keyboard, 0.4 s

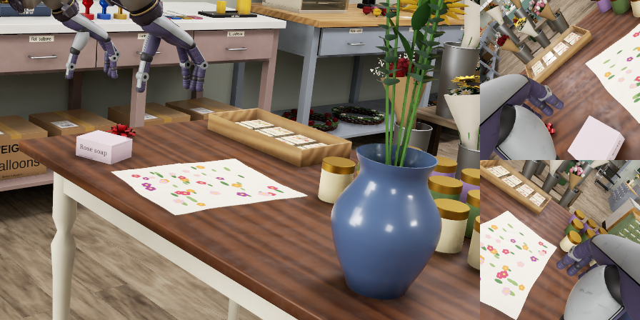R -116 342 1592, 0 100 0, 81 0 59, 99, tips 17 -6 137, 28 109 138, 6 110 138, -17 110 134. L -325 405 1934, 0 100 0, -81 0 -58, 99, tips 17 6 137, 28 -109 138, 5 -110 138, -17 -110 134. Camera 626, 3 29 96, 100 -10 0

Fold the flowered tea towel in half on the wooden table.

R> d46 f55 w41 i2 e1 j1 x34 thumb 0 13 0 index -1 -14 0 middle 0 -13 0 ring 1 -12 0 L> d72 f34 s9 k1 l1 x35 thumb 0 -13 0 index -1 15 0 middle 0 13 0 ring 1 14 0
